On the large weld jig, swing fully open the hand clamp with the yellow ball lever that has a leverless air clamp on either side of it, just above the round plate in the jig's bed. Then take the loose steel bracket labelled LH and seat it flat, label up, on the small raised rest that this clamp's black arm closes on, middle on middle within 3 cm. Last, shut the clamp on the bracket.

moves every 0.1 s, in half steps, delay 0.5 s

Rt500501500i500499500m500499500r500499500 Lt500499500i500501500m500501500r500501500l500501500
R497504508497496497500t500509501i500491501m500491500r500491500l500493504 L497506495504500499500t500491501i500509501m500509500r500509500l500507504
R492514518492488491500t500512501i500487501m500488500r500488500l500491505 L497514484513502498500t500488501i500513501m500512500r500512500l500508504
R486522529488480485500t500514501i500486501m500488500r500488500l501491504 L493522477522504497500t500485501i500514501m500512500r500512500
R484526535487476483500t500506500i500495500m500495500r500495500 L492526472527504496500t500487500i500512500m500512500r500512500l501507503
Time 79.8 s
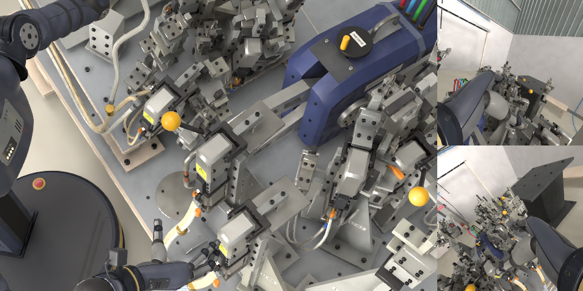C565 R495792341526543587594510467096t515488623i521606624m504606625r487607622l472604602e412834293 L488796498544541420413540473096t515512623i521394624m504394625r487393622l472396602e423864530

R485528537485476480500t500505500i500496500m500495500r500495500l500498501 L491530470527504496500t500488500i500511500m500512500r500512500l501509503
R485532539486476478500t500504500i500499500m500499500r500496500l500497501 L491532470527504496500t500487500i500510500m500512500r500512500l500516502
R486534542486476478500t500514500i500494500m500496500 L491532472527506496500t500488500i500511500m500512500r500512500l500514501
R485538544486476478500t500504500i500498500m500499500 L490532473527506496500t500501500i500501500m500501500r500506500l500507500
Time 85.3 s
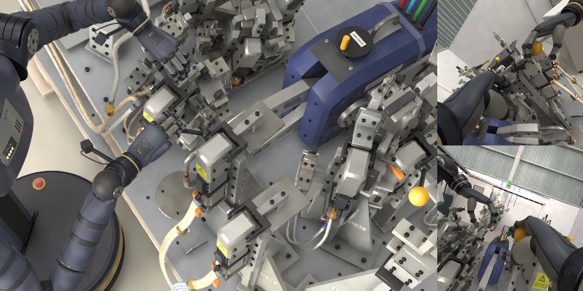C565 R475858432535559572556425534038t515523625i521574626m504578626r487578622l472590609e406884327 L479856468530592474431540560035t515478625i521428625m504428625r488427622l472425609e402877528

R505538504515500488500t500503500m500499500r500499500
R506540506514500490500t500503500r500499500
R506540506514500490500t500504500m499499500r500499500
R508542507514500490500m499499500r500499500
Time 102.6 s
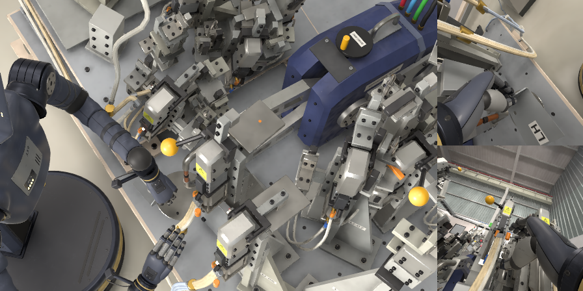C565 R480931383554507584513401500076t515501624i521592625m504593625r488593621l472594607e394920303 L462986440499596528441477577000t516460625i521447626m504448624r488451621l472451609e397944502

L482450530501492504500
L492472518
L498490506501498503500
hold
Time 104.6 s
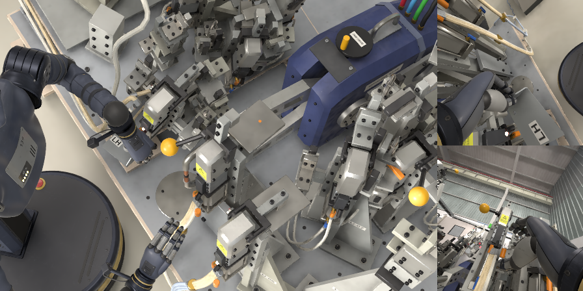C565 R480913383555508583513401501076t515501624i521592625m504593625r488593621l472594607e394904302 L449948454489596527433473570000t516460625i520447626m504448624r488451621l472451609e390923514

R500458500e500458500 L500456500e502458501
R498456499e500458500 L498456499e503458499
R498454499e500458500 L499454497e503458499
R500456500e500456500 L501454498e503458499
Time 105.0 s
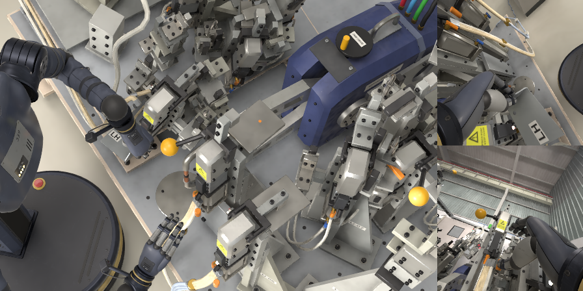C565 R480904383555508583513401500076t515501624i521592625m504593625r488593621l472594607e394895302 L449939454489595528434472569000t516460625i520447626m504448624r488451621l472451609e391914514

R500458500e502458501 L500456500e502458501
R500458500e500458500 L500458500e500458500
R500460500e500458500 L500458500e500458500
R500458500e500458500 L500456500e500458500
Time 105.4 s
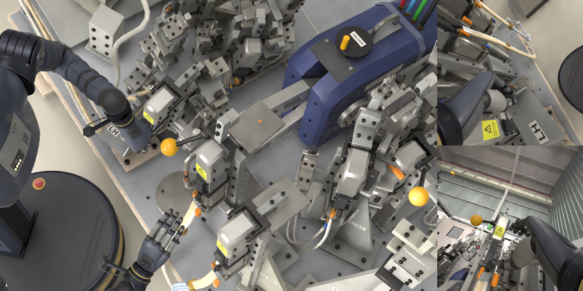C565 R480895383555507583513401500076t515501624i521592625m504593625r488593621l472594607e394886302 L449930454489595528434472569000t516460625i520447626m504448624r488451621l472451609e391904514

R500458500e500458500 L500456500e500458500
R498456499e500458500 L500456500e500458500
R498458499e500458500 L500456500e502458501
R500458500e500458500 L500456500t501469484e502458501
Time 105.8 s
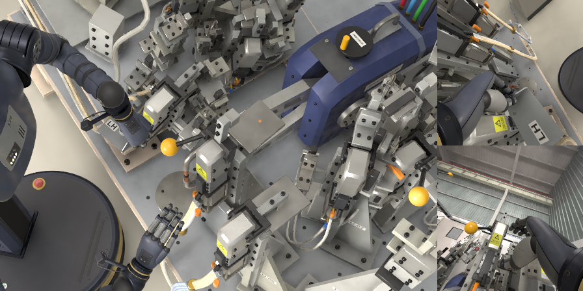C565 R480884383555508583513401501076t515501624i521592625m504593625r488593621l472594607e394876302 L449919454489596528434472569000t516460625i520447626m504448624r488451621l472451609e391895514

R500462500e501460503 L498460499e498458499
R500470500e503462505 L498470499e494460500
R500482500e503474503 L500480500e496472501
R500490500 L500490500
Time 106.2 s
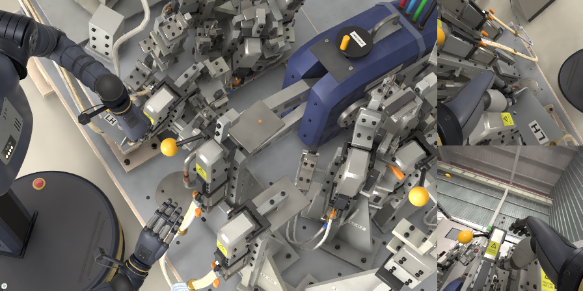C565 R480876383555508584513401500076t515501624i521592625m504593625r488593621l472594607e394867302 L449911454489595528434472569000t516460625i520447626m504448624r488451621l472451609e391885514

R500496500
hold
hold
L521488505500494500500
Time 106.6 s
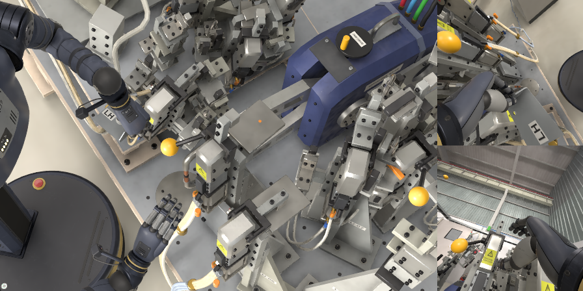C565 R480870383555507583513401500076t515501624i521592625m504593625r488593621l472594607e394859303 L449905454489595528434472569000t516460625i520447626m504448625r488451621l472451609e390877514

L545480511500488500500
L564472515497484501500
L578466518497480501500
L590460522498476499500
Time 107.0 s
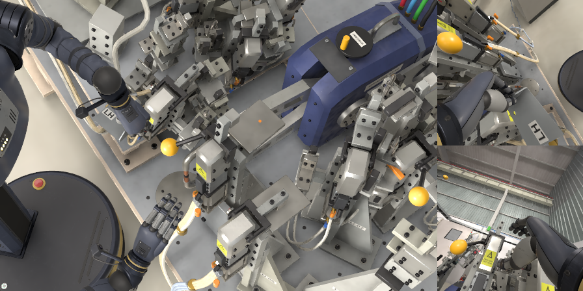C565 R480869383555508583513401501076t515501624i521592625m504593625r488593621l472594607e394859302 L449904454489595528434472569000t516460625i520447626m504448625r488451621l472451609e390877514

L593456525498474499500
L593454525498474499500
L593452525498472499500
L593452525498472499500
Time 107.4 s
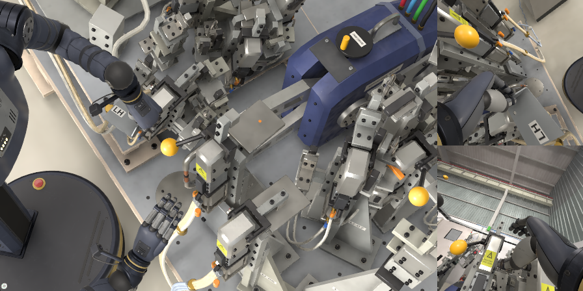C565 R480869383555508583513401501076t515501624i521592625m504593625r488593621l472594607e394859302 L462899457486596525426473562000t516460625i520447626m504448625r488451621l472451609e400878511

L591450524498472499500
L590450522498472499500t501469485i498524489m500503499r500501500
L590448520498470499500
L590446520498468499500
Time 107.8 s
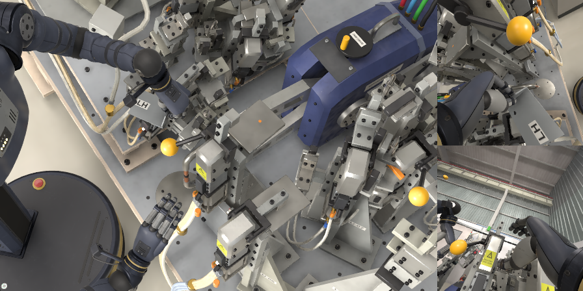C565 R480869383555508583513401501076t515501624i521592625m504593625r488593621l472594607e394859302 L482890462482596519415475546000t516460625i520447626m504448625r488451621l472451609e416876506

L591446518499468497500i497522489r500503498
L587448512500466500500
L582448506500464500500
L577452498500464500500
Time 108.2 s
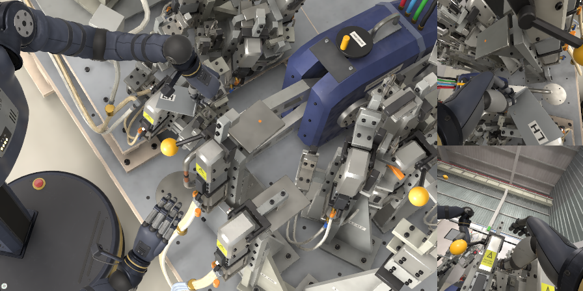C565 R480869383555508583513401501076t515501624i521592625m504593625r488593621l472594607e394859302 L505878467478597512406475524000t516460625i522448626m504447625r487449622l472451609e432869500

L568458491502464501500
L559466482503464503500
L551472475503464503500
L544476468503464503500
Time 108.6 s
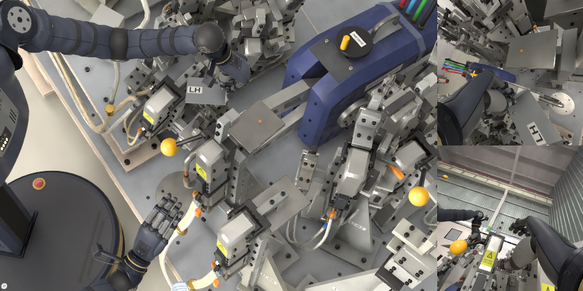C565 R480869383555508583513401501076t515501624i521592625m504593625r488593621l472594607e394859302 L522868470475597506403475502000t515460625i521448626m504447625r487449621l472451609e448858493

L539480467503464503500
L531482464505466504500
L525482462505466504500
L518484464505468504500
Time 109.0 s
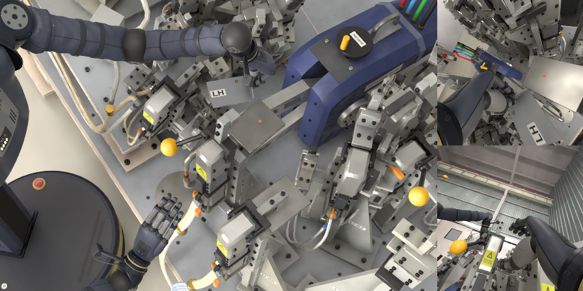C565 R480869383555508583513401500076t515501624i521592625m504593625r488593621l472594607e394859302 L535861466472596499407473475000t515460625i521448626m504447625r487449621l472451609e459846483

L510488470504474501500
L508490477502480501500
L505492485502486501500
L503494492502492501500
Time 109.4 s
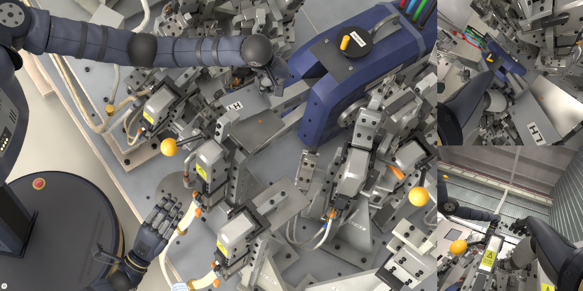C565 R480869383555508583513401500076t515501624i521592625m504593625r488593621l472594607e394859302 L542857458470595494418471451000t515460625i521448626m504447625r487449621l472451609e465834471

hold
hold
L497498501497500501500
L497498501
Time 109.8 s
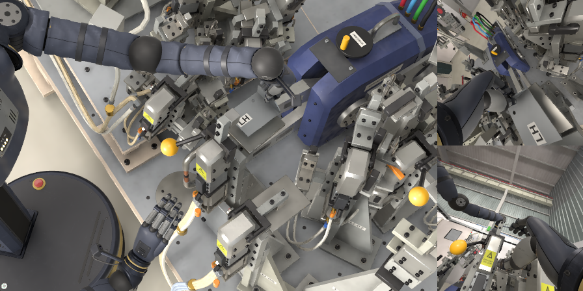C565 R480869383555508583513401500076t515501624i521592625m504593625r488593621l472594607e394859302 L544855453470595492427472438000t515460625i521448626m504447625r487449621l472451609e467826464

L500500500
L501512498504500501500
L501528496505500504500
L501534496503500503500
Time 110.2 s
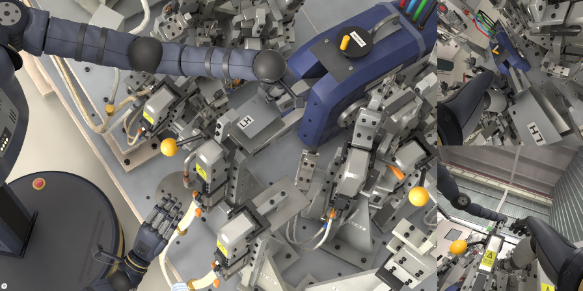C565 R480869383555508583513401500076t515501624i521592625m504593625r488593621l472594607e394859302 L544856452470595492428471437000t515460625i521448626m504447625r487449621l472451609e467825464

L503530497502500501500
L501526498
L498520499
L498516499
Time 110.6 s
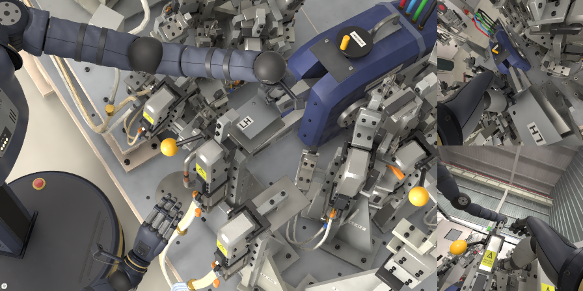C565 R480869383555508583513401500076t515501624i521592625m504593625r488593621l472594607e394859302 L545859452469595493429472436000t515460625i521448626m504447625r487449621l472451609e467825462

L499512502
L499506502499500502500
hold
hold
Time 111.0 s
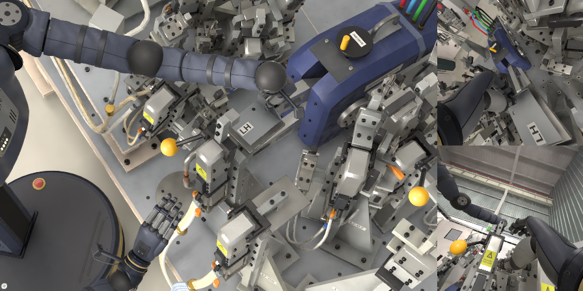C565 R480869383555508583513401500076t515501624i521592625m504593625r488593621l472594607e394859302 L545865452468595494429472436000t515460625i521448626m504447625r487449621l472451609e466827462

L500498500
hold
L500500500
hold
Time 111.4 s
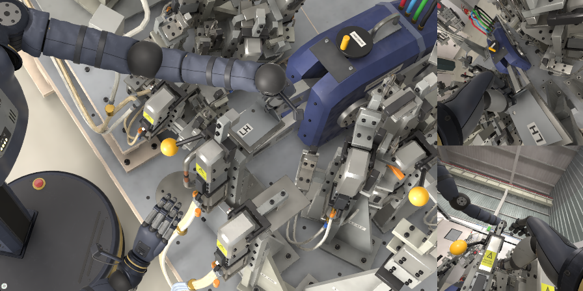C565 R480869383555507583513401500076t515501624i521592625m504593625r488593621l472594607e394859302 L545866452468595494429472436000t515460625i521448626m504448625r487450621l472451609e466827462

L500500500500500500500t502472487i498519491m500503498r501502499
L500502500t500488496i499508497m500501499r500501500
L498502499t500501500i500499500m500499500r500499500
Lt500502500i499498500m500498501r500498500l500498500
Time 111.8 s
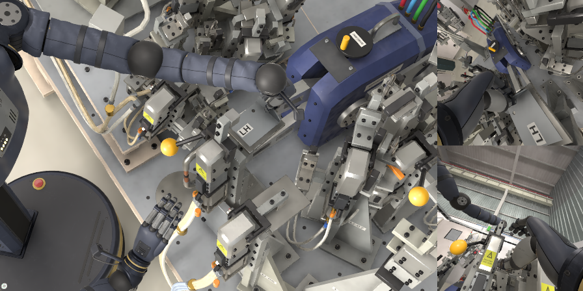C565 R480869383555508583513401500076t515501624i521592625m504593625r488593621l472594607e394859302 L545866452468595494429472436000t515460625i521448626m504448625r487450621l472451609e466827461

Lt500502500i500497500m500497501r500497500l500496500
Lt500503500i500496500m500496500r500496500l500495500
Lt500508499i500488500m500490500r500492500l499486500
Lt500515499i500484499m500487499r500481500l500479500
Li500487499m500486500l500482500
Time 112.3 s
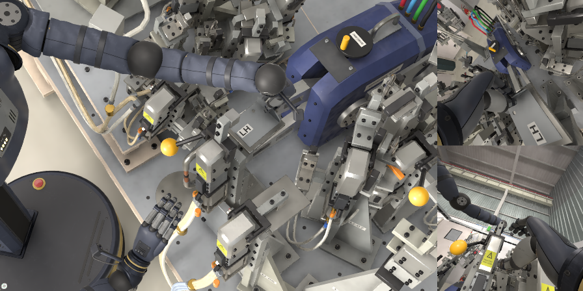C565 R480869383555507583513401500076t515501624i521592625m504593625r488593621l472594607e394859302 L545867452468595495429472436002t515463625i521446626m504446625r487449621l473450609e466827461

Ll501491500
Ll500496500
hold
hold
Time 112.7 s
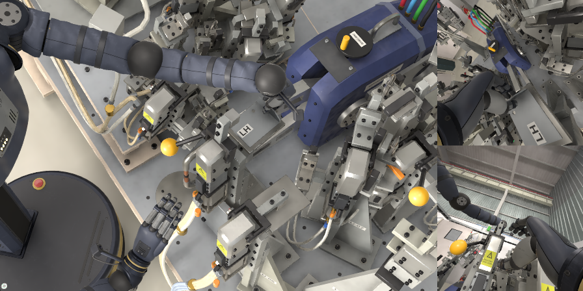C565 R480869383555507583513401500076t515501624i521592625m504593625r488593621l472594607e394859302 L545867452468595494429472436020t515471625i521435626m504436625r487438621l472436610e466828462

hold
R499500502 L500496500
R501506509497498501500 L500476500
R504514520495498503500 L498452499
R506522538493498502500 L500428506500504494500
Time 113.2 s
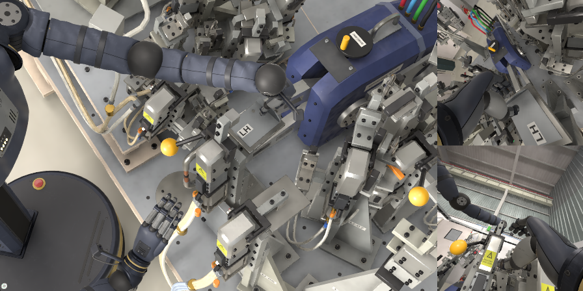C565 R480869383555508583513401500076t515501624i521592625m504593625r488593621l472594607e394859302 L545867452468595494429472436036t515479624i521428625m504428625r487427621l472425610e466828462

R507532555489498503500 L503416516500510487500
R509536562490500505500 L500430525497514482500
R510532558494502506500 L496454532494520479500
R507528549501504504500 L485474537495522477500
R506520540503504503500 L477484539496524475500
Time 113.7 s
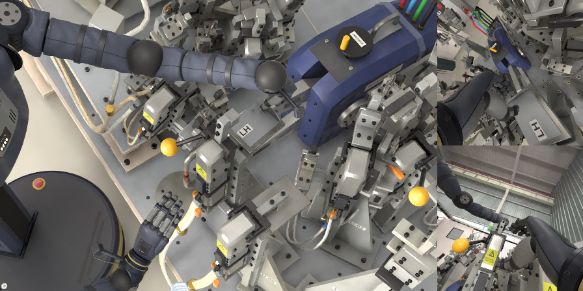C565 R481872388553511584514401504076t515501624i521592625m504593625r488593621l472594607e396860305 L545857452470595495427473437036t515479624i521428625m504428625r487427621l472425610e467825462

R504516531506504502500 L462490538497524476500
R502514526510504501500 L452492537497524478500
R499512523513504500500 L439492537497524478500
R496510520513502498500 L428492539497524478500
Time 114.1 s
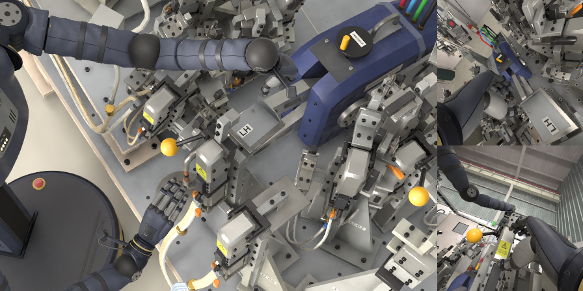C565 R483879399553516583517402508076t515501624i521592625m504593625r488593621l472594607e400865312 L545846458482598495418483446036t515479624i521428625m504428625r487427621l472425610e465833472

R492506518515500494500 L415492539499524478500
R489504520516500491500 L408490537500526481500
R485502520515500486500 L404488533500526481500e432546564
R482500521516498484500 L403488533499524483500
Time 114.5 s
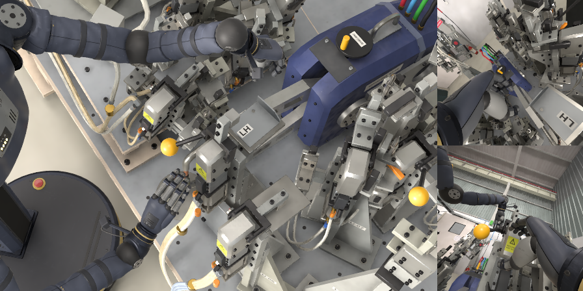C565 R484882406555512582519402502076t515501624i521592625m504593625r488593621l472594607e400870320 L537844466500600495407498462036t515479624i521428625m504427625r487427621l472425610e456849486

R482496521516496482500 L401486530499522485500
R480496523518494479500 L403486526500520487500
R478496520516494478500 L413486521501518490500e437514549
R479496518513494481500 L427488518501514492500e437498563
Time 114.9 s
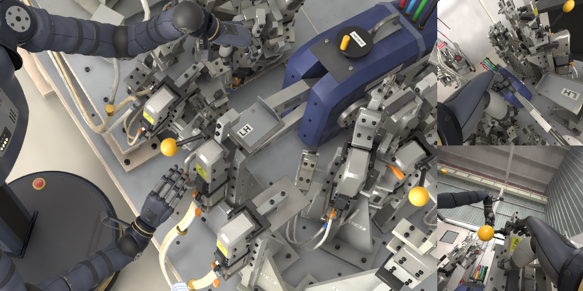C565 R482883410556500583513401490076t515501624i521592625m504593625r488593621l472594607e401874328 L519842474516599493403514480036t515479624i521428625m504427625r487427621l472425610e442861499

R487498513508496488500 L456492511500510494500e457494547
L484498503e485496518
L500500500499500502500e501498503
Le502498501
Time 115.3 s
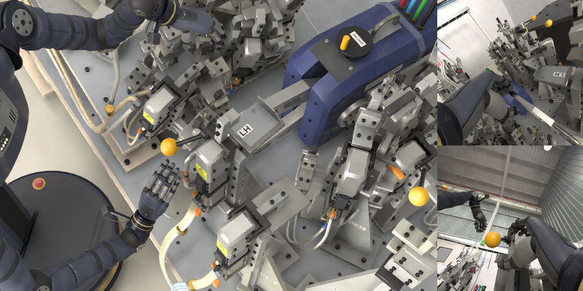C565 R477882415552481583499402478076t515501624i521592625m504593625r488593621l472594607e404877338 L498839480526596490404526496036t515479624i521428625m504427625r487427621l472425610e427867510

L501500498
hold
R499498502t500503500i500498500m500497500r500497500l500496501
R508494515498500499500t500507500i500497500m500498500r500496500
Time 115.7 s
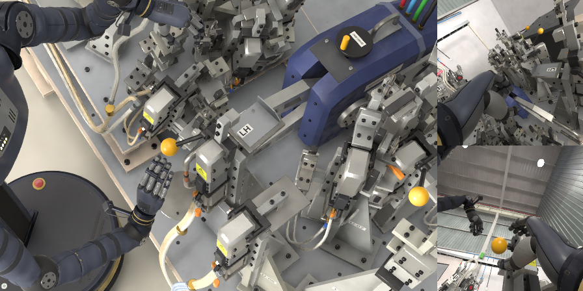C565 R475881417548473583493404473076t515501624i521592625m504593625r488593621l472594607e405877342 L490837482530595489405530502036t515479624i521428625m504427625r487427621l472425610e421867516

R516486533t500502500i500499500r500498500
R524482548t500507500i500496500m500497500r500499500
R532482557t500499500i500498500m500498500l501498501e540482543
R532480557t500499500e544480544
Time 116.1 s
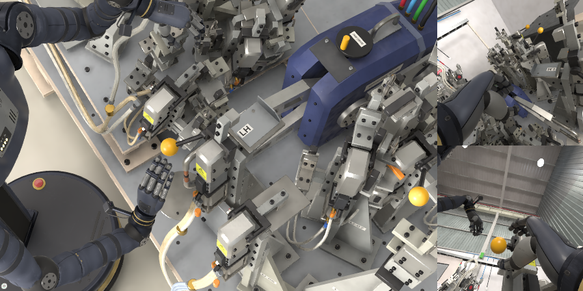C565 R475881417548473583493404473076t515501624i521592625m504592625r488593621l472594607e405877342 L490838482529595489404529502036t515479624i521428625m504427625r487427621l472425610e421867516

R528480549
R518482534500500500500l500501500
R509478518
R499478504497500503500l500502500
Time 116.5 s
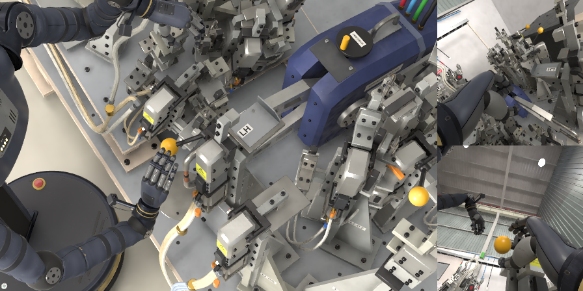C565 R479878424548473583492404474066t515508624i521588625m504589625r488590621l472590608e411875349 L490838481529595489404529502036t515479624i521428625m504427625r487427621l472425610e421866516

R492478493491500508500
R489476488487500515500
R489468490484500518500
R489462490483500520500t500505501e475496430
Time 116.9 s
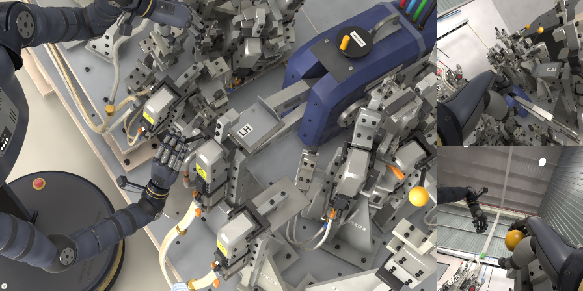C565 R484874434548473584492404474068t515506624i521588625m504589625r488589621l473590609e415873355 L490838482529595489404529502036t515479624i521428625m504427625r487427621l472425610e421867516

R490458492480500521500e475494437
R495458496478500522500t499507501e481490443
R498462499478500522500t499509501
R503462503480498523500t499510501
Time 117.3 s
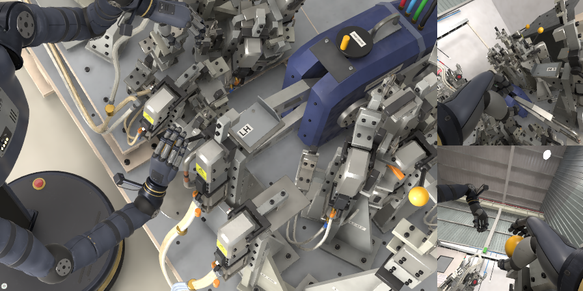C565 R483871434550484585500402481072t515501624i521588625m504589625r488589621l473589609e412873342 L491838482529595489404529502036t515479624i521428625m504427625r487427621l472425610e422867516

R504462506480498523500t499511501
R506460506478500522500t500512501e485504489
R509462509475500523500t499513501e484512505
R513464513477500524500t499513501e492512516
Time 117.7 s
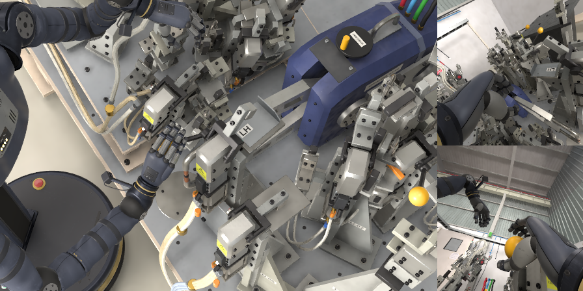C565 R481866432551505586516401496073t515500624i521588625m504589625r488589621l473589609e406872330 L490837481529595489404529502036t515479624i521428625m504427625r487427621l472425610e421866516

R516464516477500524500t499513501e505510523
R520466517475498525500t499514501e520502528
R522466516474500527500e538490525
R523470520477500526500t499514501e552478522
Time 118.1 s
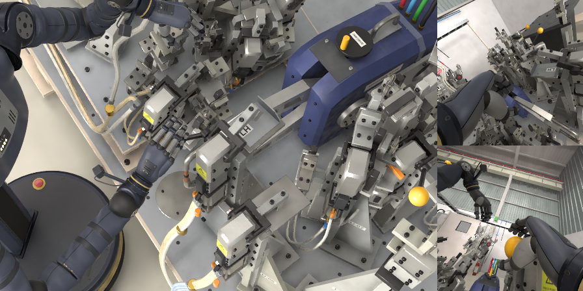C565 R481861432548527583533406511072t515501624i521588625m504589625r488589621l473589609e402873326 L490837481529595489404529502036t515479624i521428625m504427625r487427621l472425610e421866516

R527476522477500526500e558472523
R527478522477500524500t499513501e560468522
R527480522478500520500e564458515
R527484522484500518500e563452508
